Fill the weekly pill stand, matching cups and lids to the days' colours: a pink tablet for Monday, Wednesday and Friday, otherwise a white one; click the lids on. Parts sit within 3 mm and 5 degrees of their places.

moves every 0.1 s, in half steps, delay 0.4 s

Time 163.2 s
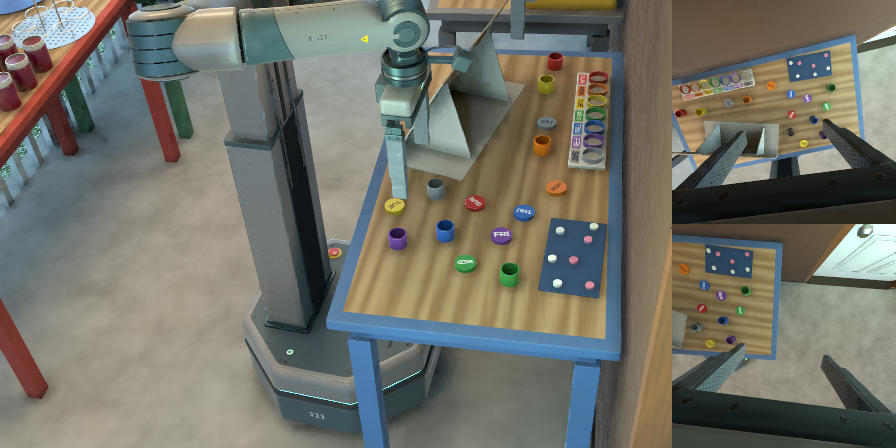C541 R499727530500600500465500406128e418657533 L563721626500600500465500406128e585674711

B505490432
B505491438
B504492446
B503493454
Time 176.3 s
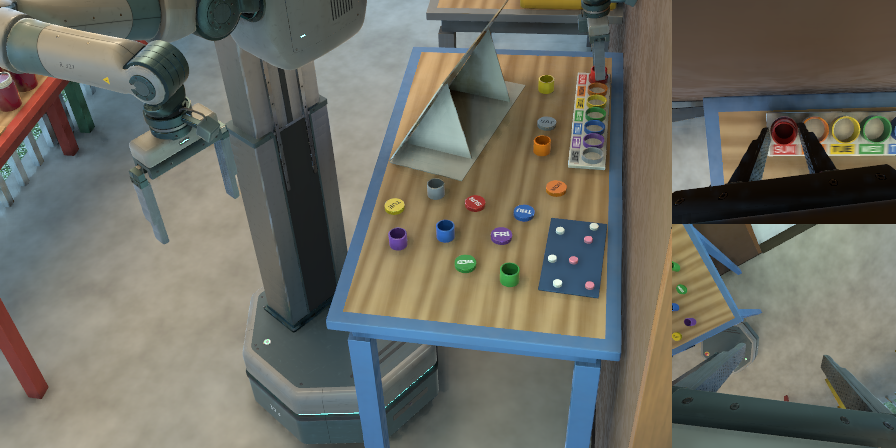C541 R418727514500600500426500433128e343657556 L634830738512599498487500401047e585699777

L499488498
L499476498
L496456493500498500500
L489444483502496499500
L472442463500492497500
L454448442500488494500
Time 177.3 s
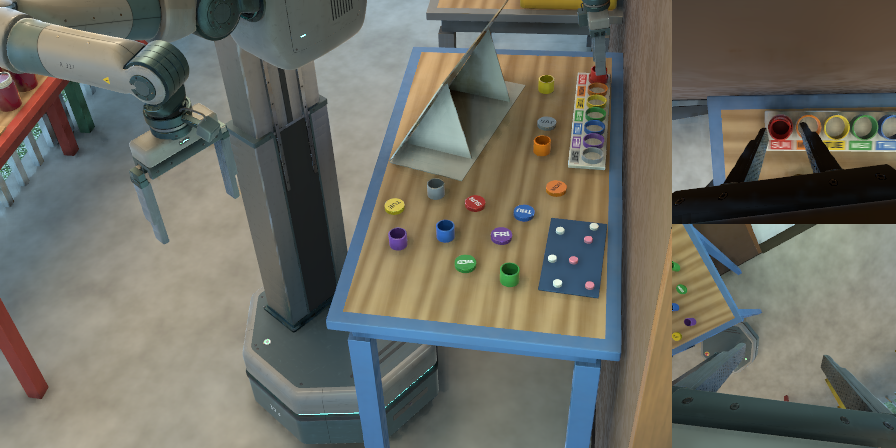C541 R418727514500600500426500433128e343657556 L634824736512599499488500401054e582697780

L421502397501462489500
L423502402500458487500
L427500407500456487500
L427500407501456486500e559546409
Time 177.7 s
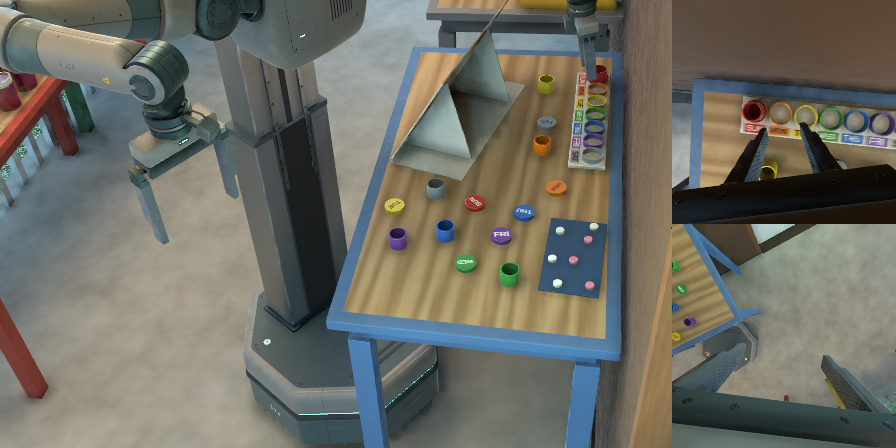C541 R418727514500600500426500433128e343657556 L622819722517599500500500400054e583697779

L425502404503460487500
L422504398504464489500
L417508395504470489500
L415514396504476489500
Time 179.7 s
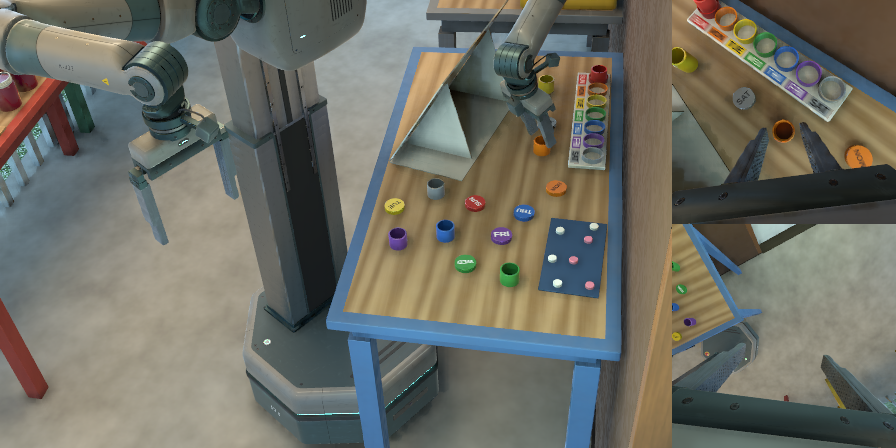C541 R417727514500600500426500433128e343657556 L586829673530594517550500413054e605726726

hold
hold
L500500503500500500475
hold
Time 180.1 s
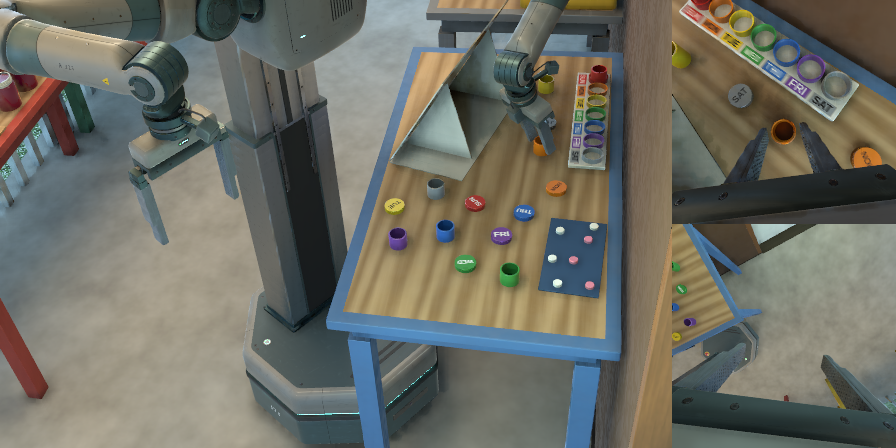C541 R418727514500600500426500433128e343657556 L586833674530594517550500413054e604728725

hold
hold
hold
hold
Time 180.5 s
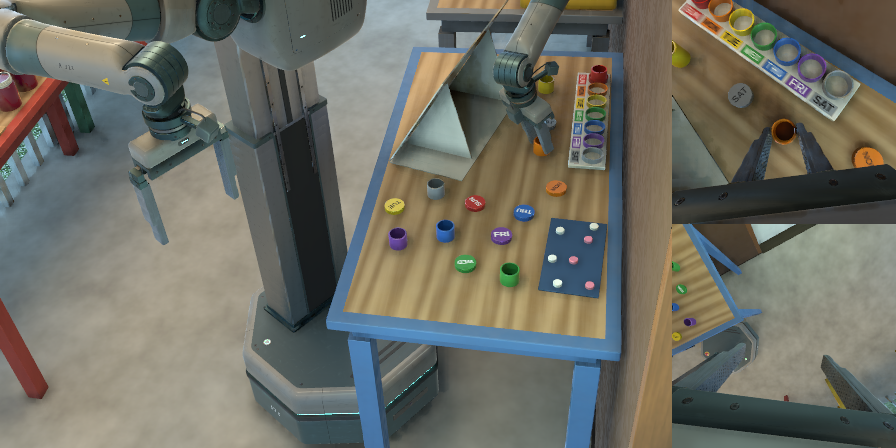C541 R418727514500600500426500433128e343657556 L586834674530594517550500413043e604729725

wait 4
L504488505
L508476509
L523462528500498500500
L544454549500496500500
L566450575500494500500
L583452592499492498500
L592458606499490498500
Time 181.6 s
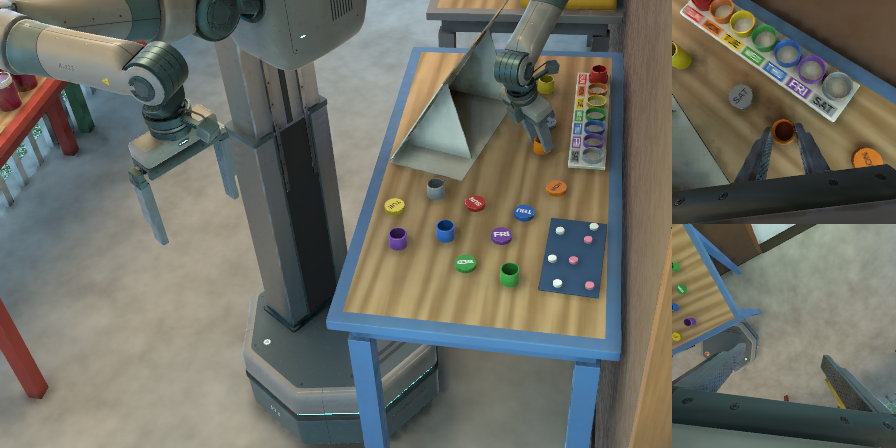C541 R418727514500600500426500433128e343657556 L587832674530594517550500413038e604728726

L594462612499488498500
L595468613500488500500
L595474613502490499500
L598478614502492499500
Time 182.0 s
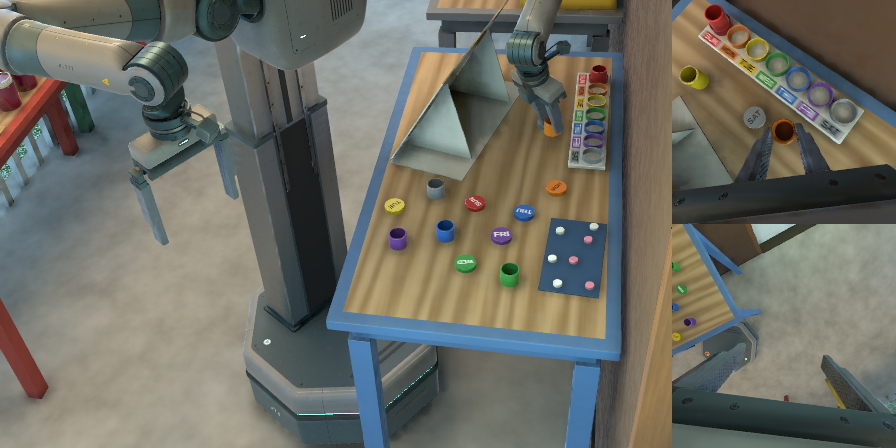C541 R418727514500600500426500433128e343657556 L594826682530594518552500414038e603719740

L599482615502494499500
L594488609499494498500
L584496597499494498500
L560506572
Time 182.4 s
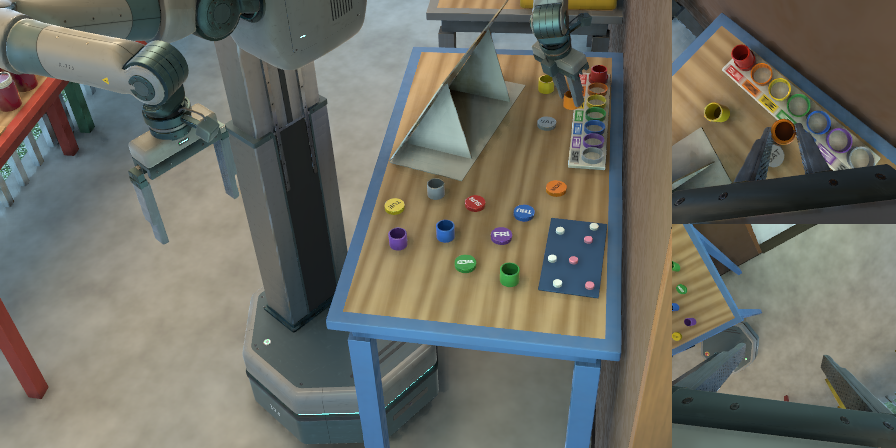C541 R418727514500600500426500433128e343657556 L610820701528594520557500418038e597709758

L539514546
L519512523
hold
L501502504
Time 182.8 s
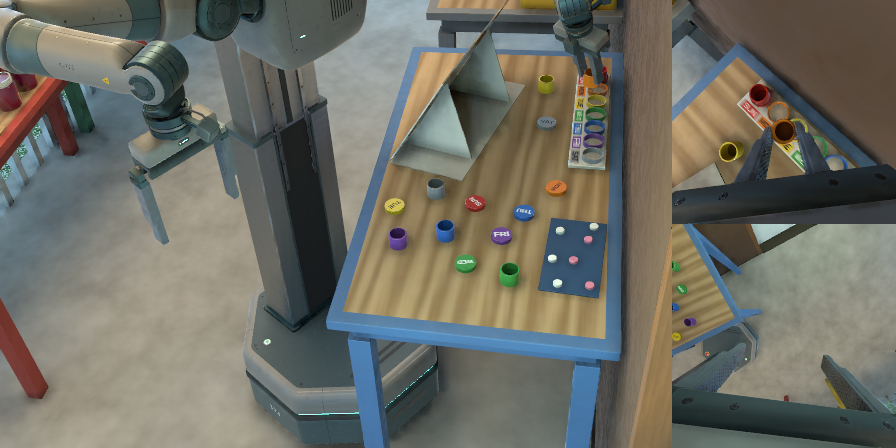C541 R418727514500600500426500433128e343657556 L625818719528594521560500420038e591703769

hold
hold
hold
L498508501
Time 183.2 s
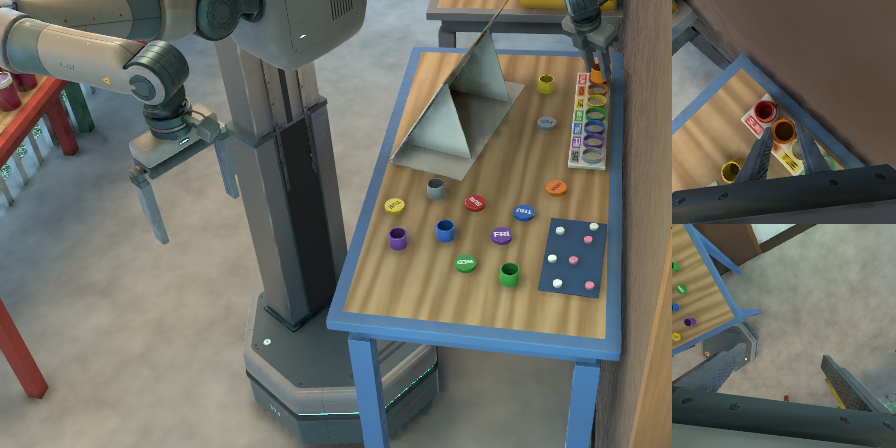C541 R418727514500600500426500433128e343657556 L630820724528594521561500421038e590702771

L499520498
L499532498
L500536500
L498536501
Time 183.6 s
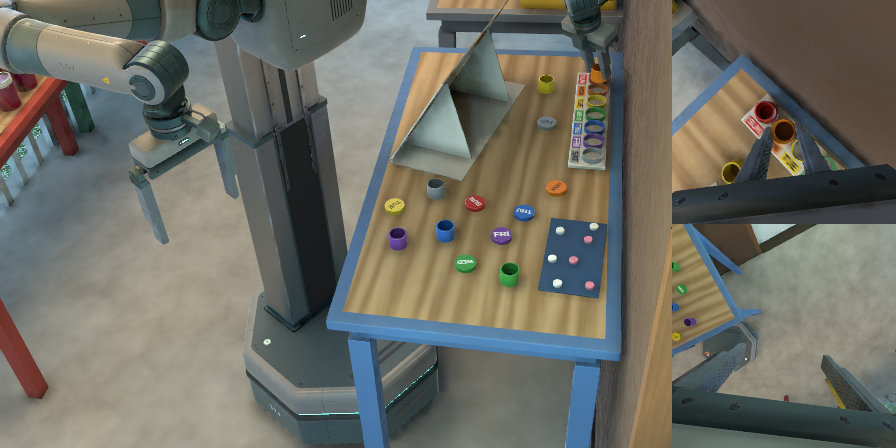C541 R418727514500600500426500433128e343657556 L630821724528594521561500421038e590702771

L498534501
L498530504
L500524503500500500516
L500516497e511506483
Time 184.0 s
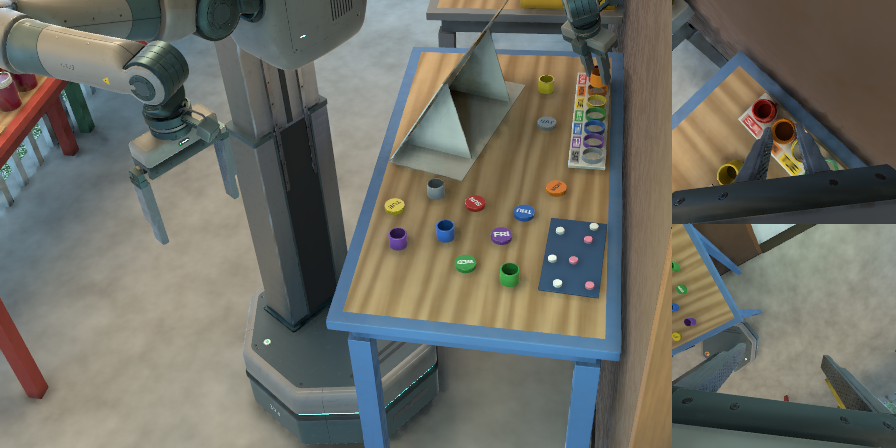C541 R418727514500600500426500433128e343657556 L631825724528594521561500421038e591704769

L502508499
hold
L500500503
hold
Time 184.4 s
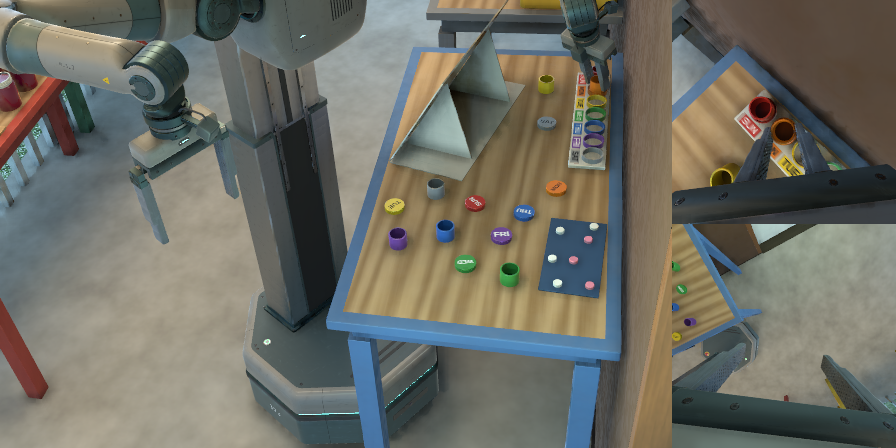C541 R418727514500600500426500433128e343657556 L631829725528594521561500421038e592706766

hold
hold
hold
hold
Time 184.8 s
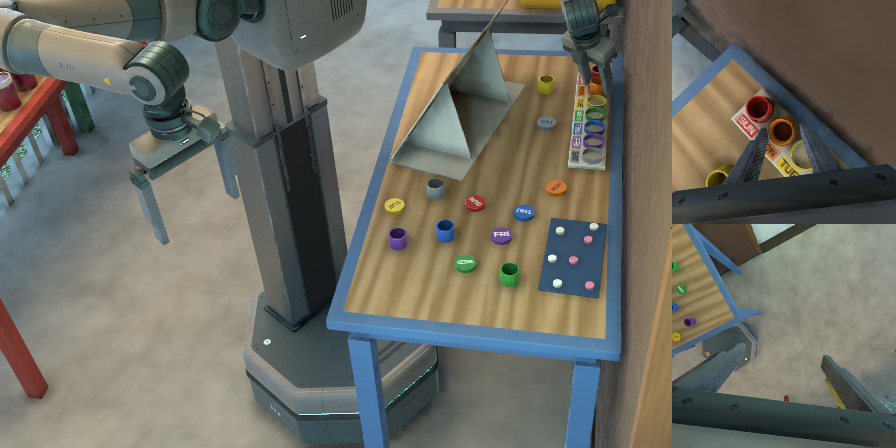C541 R418727514500600500426500433128e343657556 L631831724528594521561500421054e593706765

hold
L497498500
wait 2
L499484498500498500500
L497470500500494500500
L490446506500476500500
L478432514500454500500
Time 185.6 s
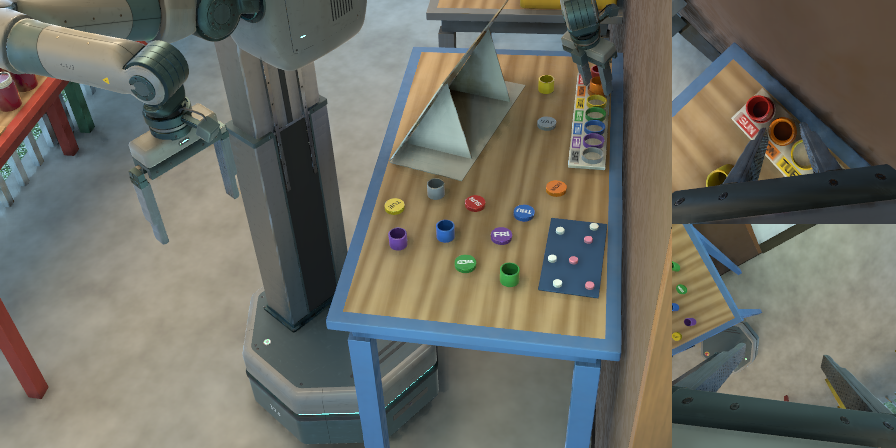C541 R418727514500600500426500433128e343657556 L631831724528594521561500421054e593706765

L458430522500434500500
L444440529500420500500
L422464537500414500500
L404484544501410502500
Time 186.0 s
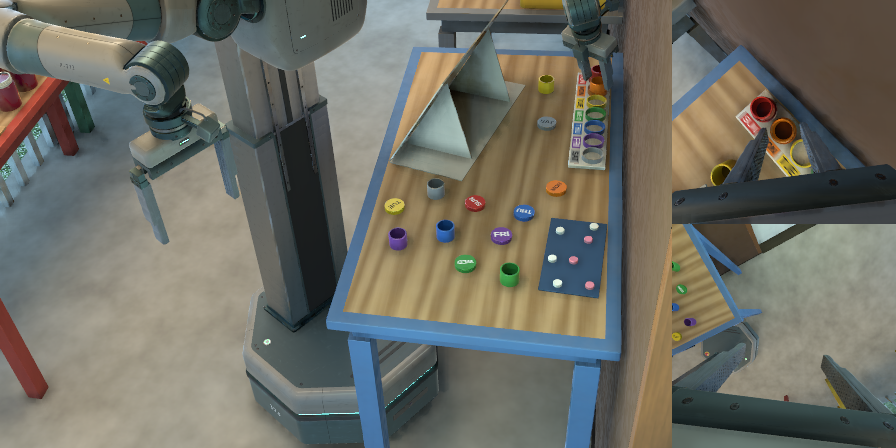C541 R418727514500600500426500433128e343657556 L630826724526594523566500425054e592705766

L396504548501410502500
L398516544501410502500
L412530538500416500500
L429540531500426500500
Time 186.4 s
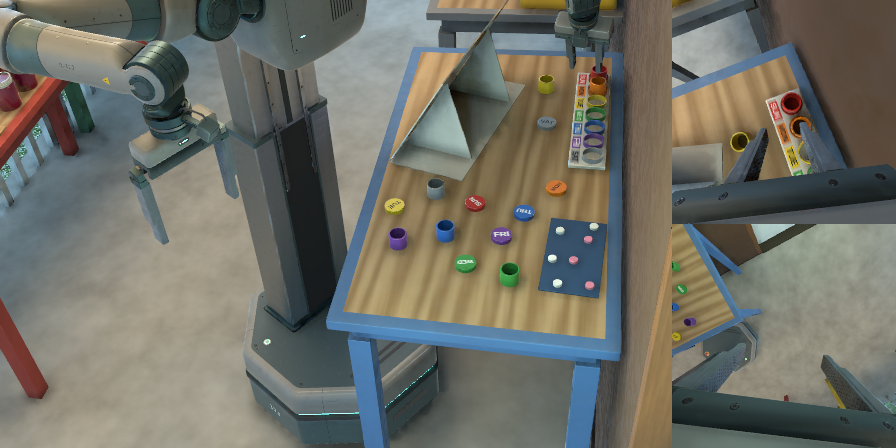C541 R418727514500600500426500433128e343657556 L621818729515594531591499460054e590702770

L451542520500446500500
L471538512501466502500
L484526506
hold
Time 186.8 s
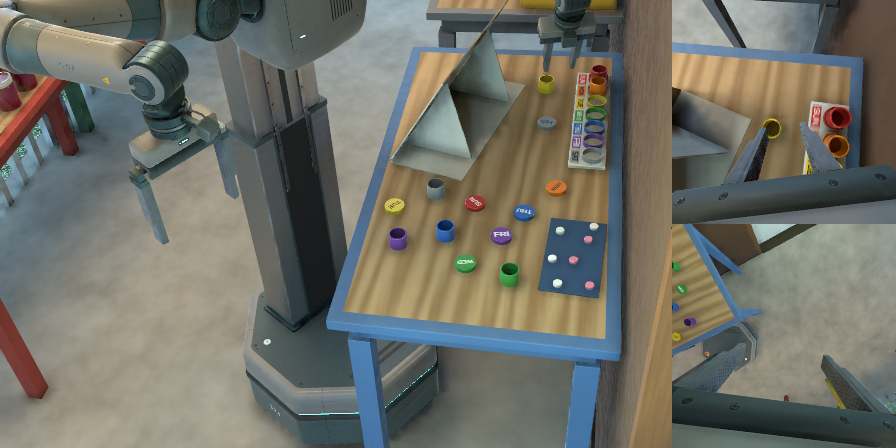C541 R418727514500600500426500433128e343657556 L606821735498594535600500507054e588701772

hold
hold
hold
L499512498
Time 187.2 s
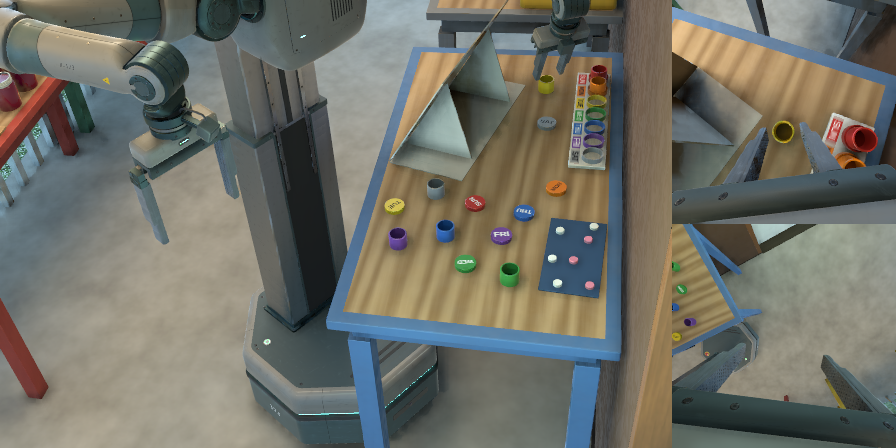C541 R418727514500600500426500433128e343657556 L601827737491593534597500526054e589703771

L499526498
L497536497
L499536498
L499528498
L498516501499500498500
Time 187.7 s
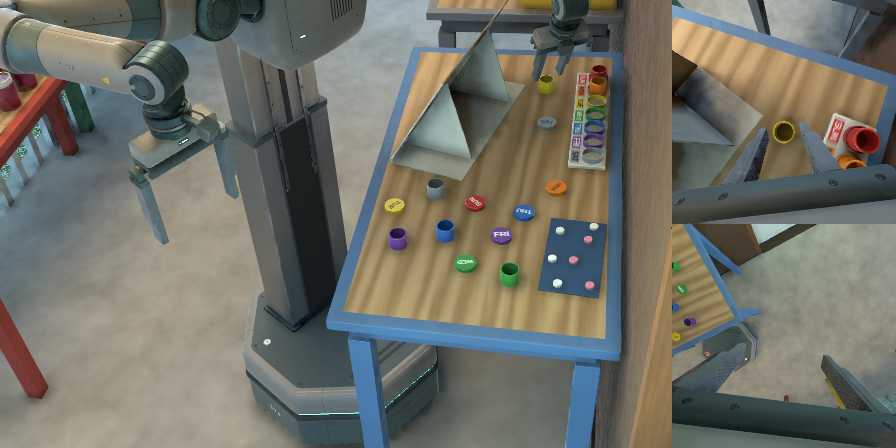C541 R418727514500600500426500433128e343657556 L601827737491594534597500526054e590703771

L498508501
hold
hold
L498500501500500500475
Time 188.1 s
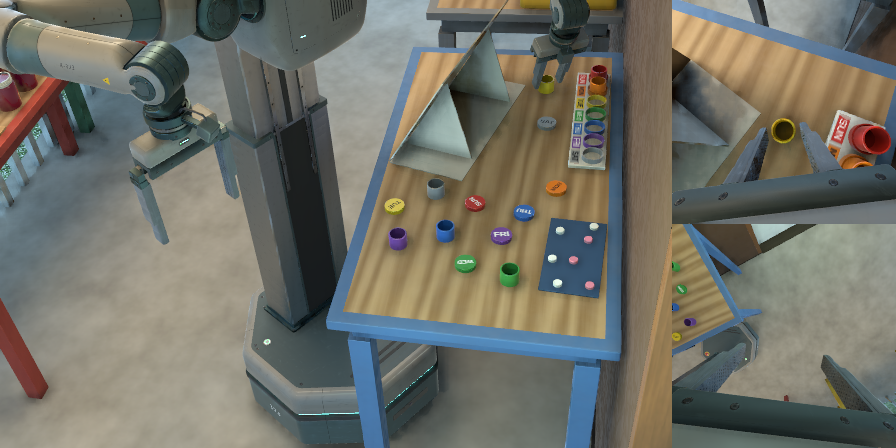C541 R418727514500600500426500433128e343657556 L601832736491593534597500526054e592706767

hold
hold
hold
hold
